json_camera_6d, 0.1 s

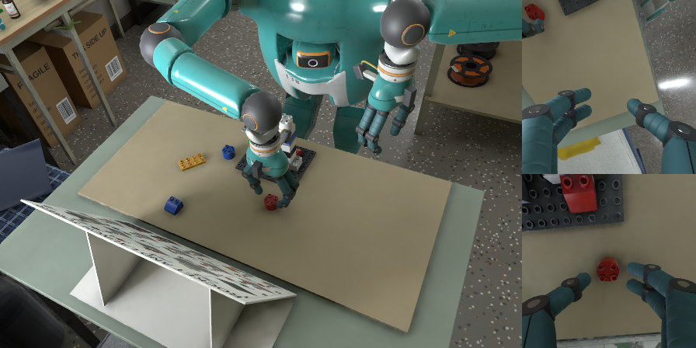R 21 44 940, 8 66 75, 86 34 -39, 43, tips 0 -31 145, 12 29 146, -12 29 146. L 234 -71 817, 8 66 75, 79 -50 35, 43, tips 0 31 145, 12 -29 147, -12 -29 147. Base. Camera 784, -8 -66 -75
{"right": {"position": [0.021, 0.044, 0.940], "rotation": [0.510, -0.673, 0.536, 0.856, 0.338, -0.390], "gripper": 0.043, "thumb": [0.000, -0.031, 0.145], "index": [0.012, 0.029, 0.146], "middle": [-0.012, 0.029, 0.146]}, "left": {"position": [0.234, -0.071, 0.817], "rotation": [-0.607, -0.562, 0.562, 0.790, -0.501, 0.353], "gripper": 0.043, "thumb": [0.000, 0.031, 0.145], "index": [0.012, -0.029, 0.147], "middle": [-0.012, -0.029, 0.147]}, "base": [0.000, 0.000, 0.000]}

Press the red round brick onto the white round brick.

{"right": {"position": [0.022, 0.043, 0.940], "rotation": [0.508, -0.673, 0.538, 0.858, 0.336, -0.389], "gripper": 0.043, "thumb": [0.000, -0.031, 0.145], "index": [0.012, 0.029, 0.146], "middle": [-0.012, 0.029, 0.146]}, "left": {"position": [0.234, -0.071, 0.817], "rotation": [-0.607, -0.561, 0.562, 0.790, -0.501, 0.353], "gripper": 0.043, "thumb": [0.000, 0.031, 0.145], "index": [0.012, -0.029, 0.146], "middle": [-0.012, -0.029, 0.147]}, "base": [0.000, 0.000, 0.000]}
